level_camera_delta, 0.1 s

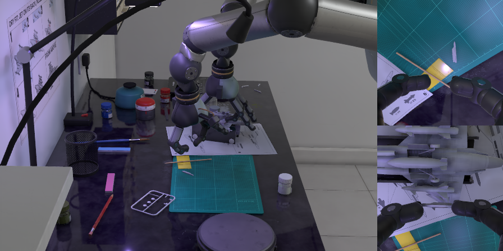R 100 649 1493, 1 99 12, 98 1 -18, 29, tips 0 -27 129, 23 92 137, 0 20 130, -23 92 138. L 16 653 1324, 7 99 15, -74 16 -66, 19, tips 0 19 128, 23 -102 129, 0 -18 131, -23 -103 129. Base. Camera 1476, 1 41 91, 100 -1 0

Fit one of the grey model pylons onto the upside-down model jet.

R501499500500500500485t500501499i500501500m500498499r500505496 L492515494489480500501t500500500i500500500m500501500r500500500 B500500500
